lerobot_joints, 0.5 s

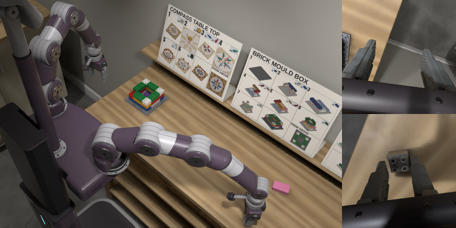R joints 59 69 15 47 0 50 -11, 340 -649 40, 0 0 -100, 74 68 0, 36. L joints 21 18 38 97 1 26 -10, 392 311 131, 0 0 -100, -20 98 0, 70. Torso joints 808. Base. Camera -408 -893 1448, 49 44 -75, 68 -73 2
{"right_j1.pos": 58.7, "right_j2.pos": 68.6, "right_j3.pos": 14.6, "right_j4.pos": 47.1, "right_j5.pos": 0.0, "right_j6.pos": 49.8, "right_j7.pos": -11.4, "right_grip.pos": 38, "left_j1.pos": 20.6, "left_j2.pos": 18.1, "left_j3.pos": 38.2, "left_j4.pos": 97.2, "left_j5.pos": 0.6, "left_j6.pos": 26.5, "left_j7.pos": -9.8, "left_grip.pos": 75, "t1.pos": 807.8, "forward.pos": 0.0, "left.pos": 0.0, "turn_left.pos": 0.0}

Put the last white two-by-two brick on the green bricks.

{"right_j1.pos": 58.7, "right_j2.pos": 69.7, "right_j3.pos": 14.6, "right_j4.pos": 46.5, "right_j5.pos": 0.1, "right_j6.pos": 49.4, "right_j7.pos": -8.7, "right_grip.pos": 38, "left_j1.pos": 20.7, "left_j2.pos": 18.1, "left_j3.pos": 38.2, "left_j4.pos": 97.2, "left_j5.pos": 0.6, "left_j6.pos": 26.4, "left_j7.pos": -9.8, "left_grip.pos": 75, "t1.pos": 807.8, "forward.pos": 0.0, "left.pos": -0.1, "turn_left.pos": 0.0}
